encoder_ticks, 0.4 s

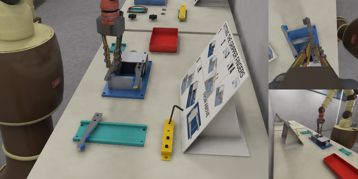R joints 0 1 39 109 0 31 87, 464 3 103, 0 0 -100, -100 -5 0, 21. Torso joints 254. Base. Camera 984 -1097 691, -32 80 -50, 93 36 -1
2046,2059,2491,3286,2053,2402,3039,21,254,0,0,2048

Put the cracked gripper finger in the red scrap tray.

2015,2039,2467,3286,2051,2446,3071,15,254,0,0,2048
